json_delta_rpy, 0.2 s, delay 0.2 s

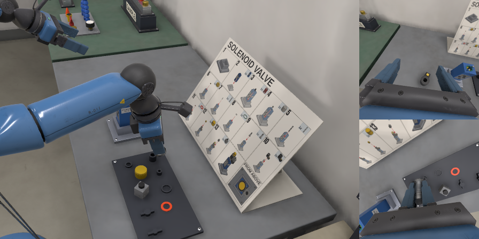R 549 -106 110, 26 6 -96, -32 -94 -15, 19. L 455 310 218, 81 8 -58, 4 -100 -8, 94. Base. Camera 284 -674 709, 38 68 -63, 90 -44 7

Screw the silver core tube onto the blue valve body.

{"right": {"position": {"x": -2.2, "y": 43.4, "z": 21.9}, "rotation": {"roll": -1.0, "pitch": -0.5, "yaw": 7.0}, "grip": 0.00}}
